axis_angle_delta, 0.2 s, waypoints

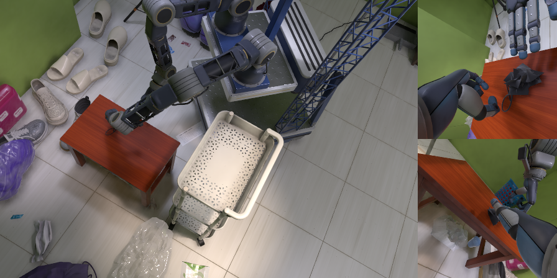R 624 93 374, 14 14 -98, 79 59 19, 25, tips 46 87 62, 23 121 82, 4 128 86, -15 122 82. L 792 155 421, 17 2 -99, -15 99 0, 10, tips 14 -23 91, 14 -56 91, 5 -36 62, -8 -34 55. Camera 794 878 1842, -25 -35 -90, -95 28 16

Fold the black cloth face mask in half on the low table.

right position: 0.5 1.7 -1.2; rotation: 0.10 -0.15 -0.98 12.9; gripper: 2.5; thumb: 0.1 0.0 -0.1; index: 0.0 0.0 0.0; middle: 0.0 0.0 0.0; ring: 0.0 -0.1 0.0
left position: -0.1 0.0 -0.1; gripper: 1.1; thumb: 0.0 0.0 0.0; index: 0.0 0.0 0.0; middle: 0.0 0.0 0.0; ring: 0.0 0.0 -0.1
